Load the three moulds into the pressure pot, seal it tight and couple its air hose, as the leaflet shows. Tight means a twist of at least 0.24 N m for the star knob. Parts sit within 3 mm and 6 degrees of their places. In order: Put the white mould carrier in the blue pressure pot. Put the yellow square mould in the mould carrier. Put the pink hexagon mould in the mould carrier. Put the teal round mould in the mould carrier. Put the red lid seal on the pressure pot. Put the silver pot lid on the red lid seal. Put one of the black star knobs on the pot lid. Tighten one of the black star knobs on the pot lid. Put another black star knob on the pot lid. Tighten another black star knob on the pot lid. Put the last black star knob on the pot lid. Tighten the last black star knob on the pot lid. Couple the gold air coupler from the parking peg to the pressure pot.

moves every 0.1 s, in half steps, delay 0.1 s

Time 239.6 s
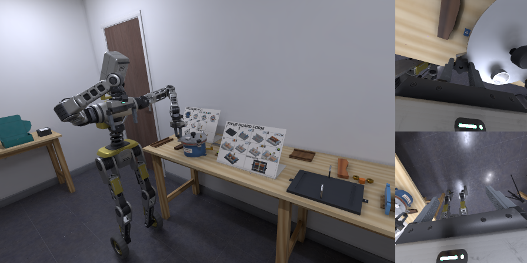C519 R407569487500600500435500424110e342545488 L453641630500600500569500428033e438558695

L500500500500594500500
L500500500500594500500
L500502500500596500500
L500502500500596500500
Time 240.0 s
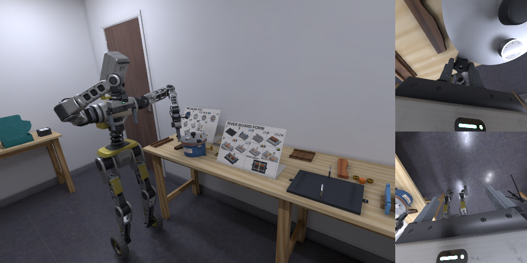C519 R406569486500600500435500424110e341545488 L453641630500600500515500401033e438557695

L500502500500594500500e499506503
L500502500500594500500
L500502500500596500500
L500500500500586500500
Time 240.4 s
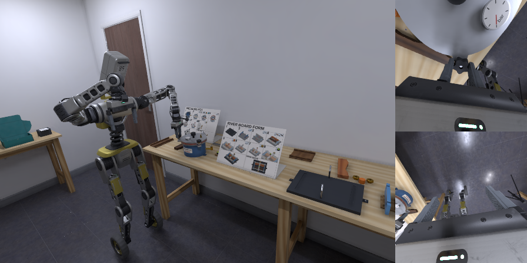C519 R406568487500600500435500424110e341545488 L452641630500600500440500420033e438558695

L500500500500570500500
L500500500500548500500
L500500500500522500500
hold
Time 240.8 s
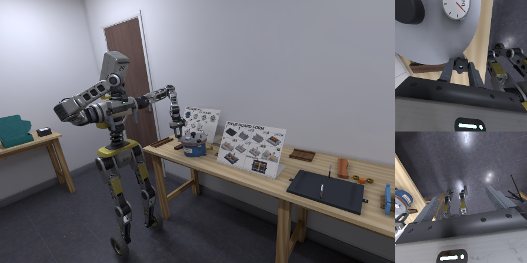C519 R406569486500600500435500424110e341545488 L452641630500600500412500453033e438558695

L500500500500502500500
hold
hold
L500500500500500500517
hold
